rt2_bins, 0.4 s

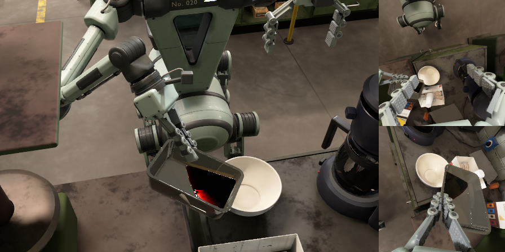R 605 -106 137, 53 41 -74, 80 -52 29, 2. L 530 130 319, 0 0 -100, 0 100 0, 116. Camera 1119 -208 784, -67 13 -73, 19 98 0

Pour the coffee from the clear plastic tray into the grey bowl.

0 129 133 129 111 124 147 254 128 128 128 128 128 128 0
